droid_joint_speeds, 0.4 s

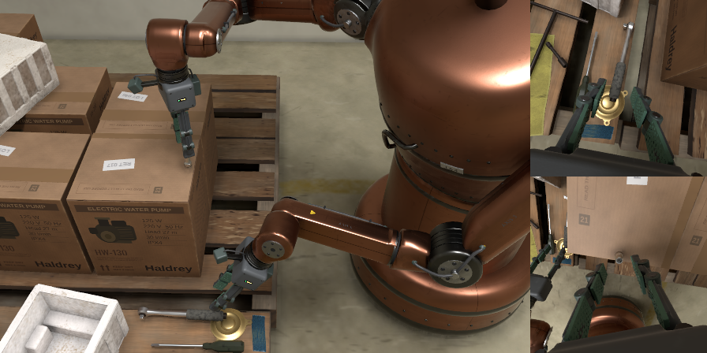R joints 14 74 20 134 81 -105 62, 538 -456 389, -1 1 -100, -34 -94 0, 46. L joints 49 -7 -45 78 1 -67 13, 647 -225 126, 34 -38 -86, -74 -67 0, 46. Torso joints 5. Camera 1014 328 1172, -48 -52 -71, -73 69 -1

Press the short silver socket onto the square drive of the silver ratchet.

[-0.11, 0.11, -0.15, -0.03, -0.08, 0.27, 0.00, 0.66, 0.44, -0.25, 0.03, -1.11, 0.17, 0.62, 0.06, 0.66, 0.000]
